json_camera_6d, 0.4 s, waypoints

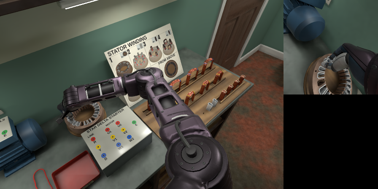R -314 101 712, 1 68 74, -84 -39 38, 2, tips 14 28 105, 14 48 106, 5 38 56, -9 34 50, -18 34 45. Base. Camera 674, -4 -67 -74
{"arm": {"position": [-0.314, 0.101, 0.712], "rotation": [-0.544, 0.623, -0.562, -0.839, -0.394, 0.376], "gripper": 0.002, "thumb": [0.014, 0.028, 0.105], "index": [0.014, 0.048, 0.106], "middle": [0.005, 0.038, 0.056], "ring": [-0.009, 0.034, 0.050], "little": [-0.018, 0.034, 0.045]}, "base": [0.000, 0.000, 0.000]}

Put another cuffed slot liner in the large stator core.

{"arm": {"position": [-0.315, 0.106, 0.717], "rotation": [-0.542, 0.640, -0.544, -0.840, -0.396, 0.372], "gripper": 0.000, "thumb": [0.013, 0.036, 0.103], "index": [0.015, 0.039, 0.103], "middle": [0.005, 0.038, 0.056], "ring": [-0.009, 0.035, 0.050], "little": [-0.018, 0.034, 0.045]}, "base": [0.000, 0.000, 0.000]}
